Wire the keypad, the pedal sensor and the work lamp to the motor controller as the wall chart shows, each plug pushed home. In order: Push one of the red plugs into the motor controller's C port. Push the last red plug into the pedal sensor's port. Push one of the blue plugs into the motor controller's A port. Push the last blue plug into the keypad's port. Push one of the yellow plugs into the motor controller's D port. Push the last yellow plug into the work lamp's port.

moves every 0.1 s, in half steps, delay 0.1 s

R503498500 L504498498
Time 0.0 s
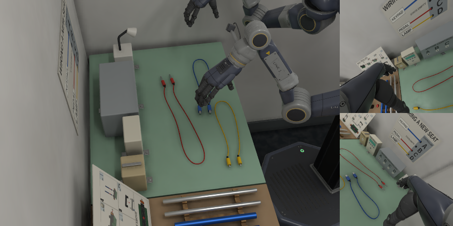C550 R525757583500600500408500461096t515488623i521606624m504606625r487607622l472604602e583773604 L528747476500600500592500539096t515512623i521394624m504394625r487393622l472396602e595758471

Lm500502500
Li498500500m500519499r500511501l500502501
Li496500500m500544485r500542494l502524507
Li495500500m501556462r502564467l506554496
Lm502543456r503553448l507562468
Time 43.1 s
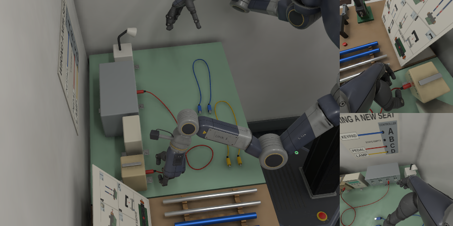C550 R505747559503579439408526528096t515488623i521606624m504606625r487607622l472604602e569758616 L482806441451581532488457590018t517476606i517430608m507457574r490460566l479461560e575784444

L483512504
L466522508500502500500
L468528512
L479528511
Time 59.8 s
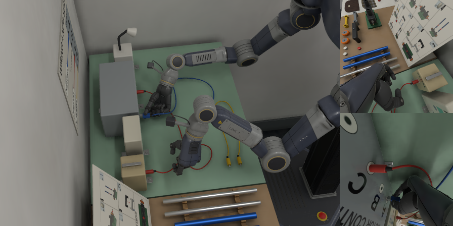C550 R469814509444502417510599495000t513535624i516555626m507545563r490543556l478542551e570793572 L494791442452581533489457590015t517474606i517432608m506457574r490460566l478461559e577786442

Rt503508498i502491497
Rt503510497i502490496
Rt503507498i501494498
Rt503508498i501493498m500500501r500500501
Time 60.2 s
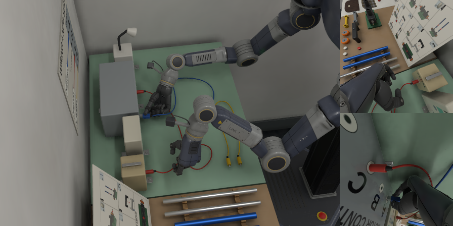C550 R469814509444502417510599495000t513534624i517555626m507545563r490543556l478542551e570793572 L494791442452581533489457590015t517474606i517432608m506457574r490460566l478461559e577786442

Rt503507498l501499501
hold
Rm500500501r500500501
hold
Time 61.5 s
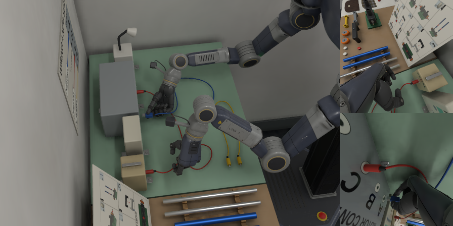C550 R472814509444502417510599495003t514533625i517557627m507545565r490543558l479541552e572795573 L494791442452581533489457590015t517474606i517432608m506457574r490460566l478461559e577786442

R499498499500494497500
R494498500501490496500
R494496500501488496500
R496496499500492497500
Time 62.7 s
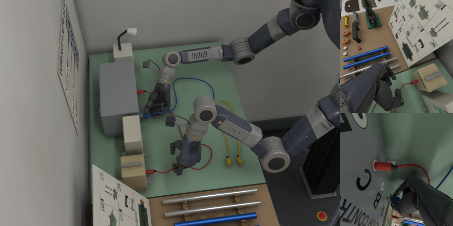C550 R469813509452505413514599498003t514533625i517557627m507545565r490543558l479541552e566790573 L494791442452581533489457590015t517474606i517432608m506457574r490460566l478461559e577786442

R494498500
R497498500
R497498500
hold
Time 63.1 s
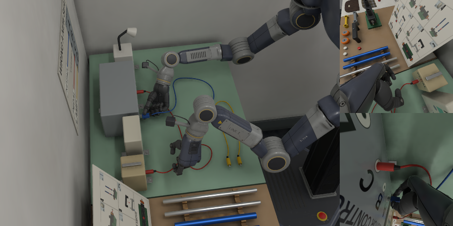C550 R468813509452505413514599498003t514533625i517557627m507545565r490543558l479541552e565789572 L494791442452581533489457590015t517474606i517432608m506457574r490460566l478461559e577786442

Ri501490496
Rt502510497i501488495r500500499
Rt503512497i502487495m500500499l500501499
Rt503513496i502486495
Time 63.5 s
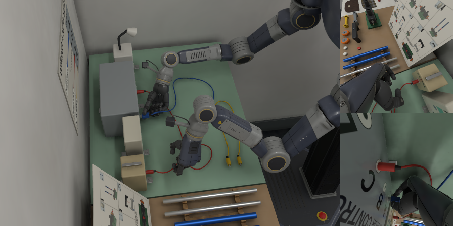C550 R468813509452505413514599498003t513533624i516556626m507545565r490542557l479541552e565789572 L494791442452581533489457590015t517474606i517432608m506457574r490460566l478461559e577786442

Rt503509498i501491497r500501499
Rt503510497i501489496m500500499
Rt503511497
R501496499t503513496i502487495
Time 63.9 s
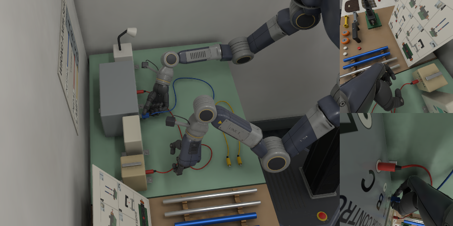C550 R468813509452505413514599498003t513533624i516557626m507545564r490543557l478542551e565789572 L494791442452581533489457590015t517474606i517432608m506457574r490460566l478461559e577786442

R499494499i502486495
R497494497
R496494499t503516496i503483494
R493494499t504518494i504480492
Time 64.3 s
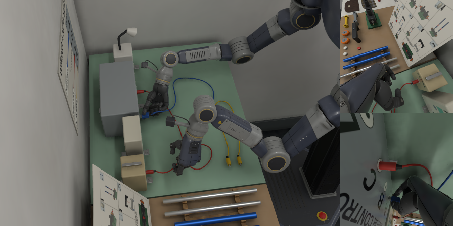C550 R468813508452505413514599498003t513533624i516557626m507545563r490543557l478542551e564789572 L494791442452581533489457590015t517474606i517432608m506457574r490460566l478461559e577786442

R491494498t504520493i504478490
R493494496t504521492i503474488
R489492498t504524490i499473487
R490492496t505525490i502471487
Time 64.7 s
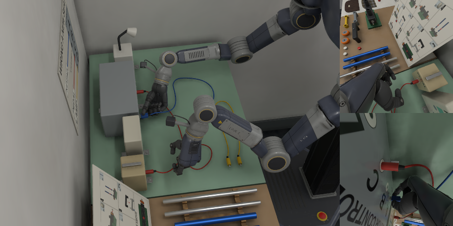C550 R466813508452505413514599498001t511536624i517557626m507545563r490543557l478542551e563788572 L494791442452581533489457590015t517474606i517432608m506457574r490460566l478461559e577786442

R490492496i505472487r499500499
R488492495
R487490494
hold
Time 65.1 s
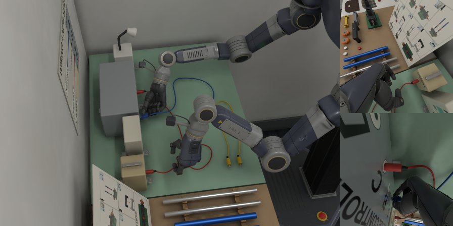C550 R465813509452506412515599498000t509537623i516558626m507545563r490543556l478542551e562787571 L494791442452581532489457590015t517474606i517432608m506457574r490460566l478461559e577786442

hold
R497490495
R504490496t507518494i504477491
R505490497t502506499i501492498
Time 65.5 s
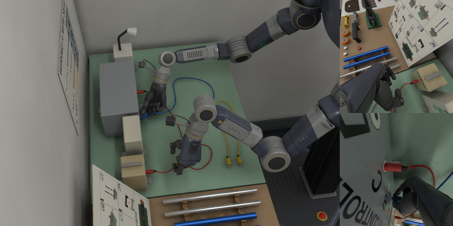C550 R466813509452506413515599498000t510537623i516558627m507545563r489543556l478542551e562787571 L494791442452581532489457590015t517474606i517432608m506457574r490460566l478461559e577786442

R505492497t499499500i500501500
R505492497t498498500i498502500
R504494501t498497499i499502499
R507494528t499496500i499502499
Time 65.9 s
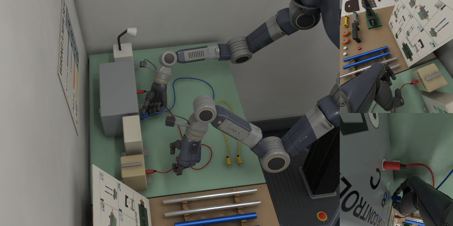C550 R466812508451505413514599498003t509535624i516562627m507545563r489543556l478542551e563788572 L494791442452581532489457590015t517474606i517432608m506457574r490460566l478461559e577786442

R513486554t502490500i499508498m500500502r500498503l501498502
R530464556t504493501i499507498m500499507r500499503l501498503e522512535
R547444544t505495501i500505499m500499505r500498507l501498506
R556432531i501500500m500498505r500500504l500499505
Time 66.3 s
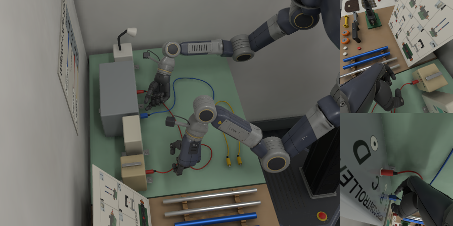C550 R472805520451505413514599498015t512527624i515570625m507544568r490542560l479540554e569791578 L494791442452581533489457590015t517474606i517432608m506457574r490460566l478461559e577786442

R558430522t502499500i500498500m500499504
R549440517i500498500r500500502l500500502
R536456513t501500500l500500502
R519476506t501500500m499501502r500500502
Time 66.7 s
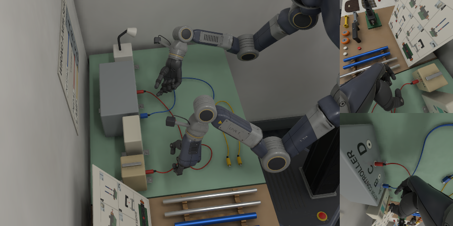C550 R482793524451505413513599498015t514526624i515568625m507542572r490541563l478539558e573793581 L494791442452581533489457590015t517474606i517432608m506457574r490460566l478461559e577786442

R507492501r500500502
hold
Rm500501501r500499501
R504498501501498501500l501500500
R513498512513492506500m500500501
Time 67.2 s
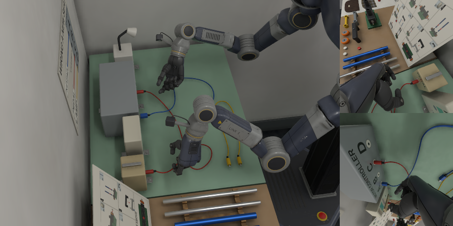C550 R483791524451505413514599498015t515526624i515568625m506543573r490541565l478539559e574794582 L494791442452581533489457590015t517474606i517432608m506457574r490460566l478461559e577786442

R526496528525486511500
R548496551532482515500e518500532
R568498574534480519500e538508539
R580500584531480519500
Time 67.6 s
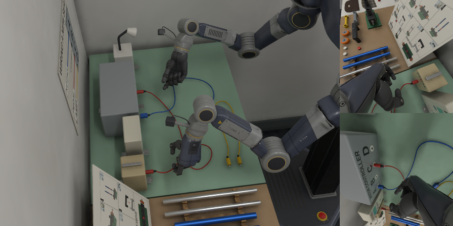C550 R489791531459516410505599515015t515526624i515568625m506543574r490540566l479539559e575793586 L494791442452581533489457590015t517474606i517432608m506457574r490460566l478461559e577786442

R583498584527480518500
R582498583525480520500
R580498582525480523500 L501500499
R577498579524478527500
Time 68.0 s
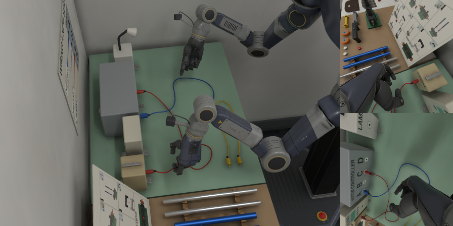C550 R509792552469531410484591537015t515526624i515568625m506543574r490540566l479539559e592799591 L494791442452581533489457590015t517474606i517432608m506457574r490460566l478461559e577786442

R568498571524474530500e561518501
R545500545520478526500e544512499
R522500520514484520500
R507500507508490512500
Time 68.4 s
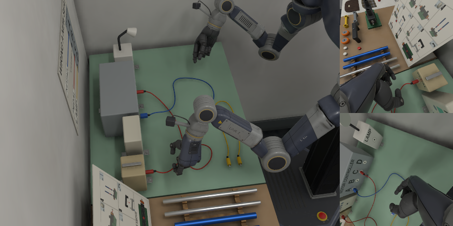C550 R521792565476540412460579547015t515526624i515568625m506543574r490540566l479539559e602803590 L494791442452581532489457590015t517474606i517432608m506457574r490460566l478461559e577786442

R503498503
R503498500
hold
B501499500
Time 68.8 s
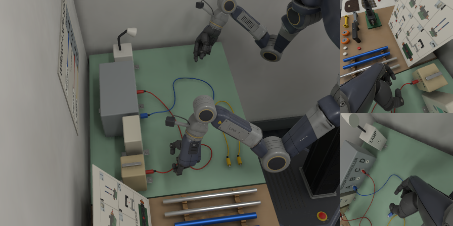C550 R522792566478542412456576547015t515526624i515568625m506543574r490540566l479539559e603803590 L494791442452581532489457590015t517474606i517432608m506457574r490460566l478461559e577786442

B506492500
B516481500
B525471500
B528466500
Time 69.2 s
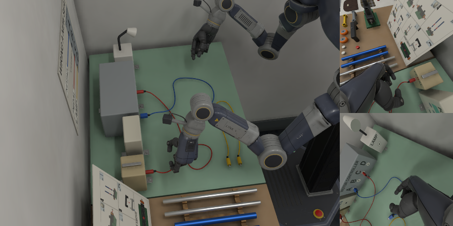C550 R518792569477542412456576548015t515526624i515568625m506543574r490540566l479539559e599803593 L490791445451581533489457590015t517474606i517432608m506457574r490460566l478461559e573786446

B526468500
R506496500500500500500 B519477500
R511492494 B508490500
hold
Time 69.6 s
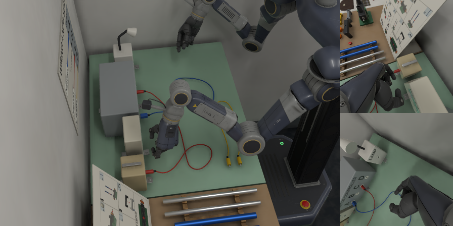C550 R504793582478541412457577547015t515526624i515568625m506543574r490540566l479539559e586803606 L476791458452582532489458590015t517474606i517432608m506457574r490460566l478461559e560786458

hold
hold
hold
hold
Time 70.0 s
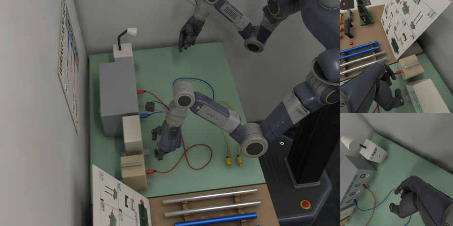C550 R506792580478542412456576547015t515526624i515568625m506543574r490540566l479539559e586803605 L478791457452581533489457590015t517474606i517432608m506457574r490460566l478461559e560786458

hold
hold
hold
hold
